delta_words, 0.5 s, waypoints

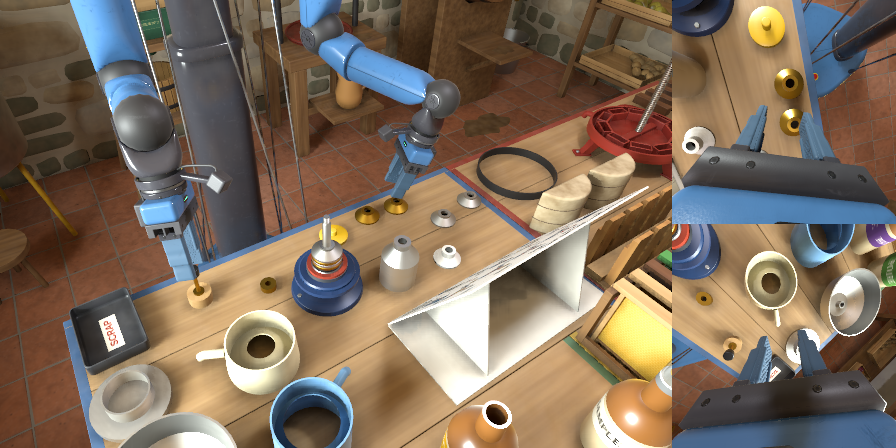R -225 554 487, 15 94 -31, 2 -31 -95, 39. L 138 681 841, -33 94 -5, -16 0 99, 47. Base. Camera 776, 0 69 72, 100 -1 0

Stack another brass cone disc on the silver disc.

R right 0 L right 21 down 30 away 33 cw 9 tipleft 1 B500500500
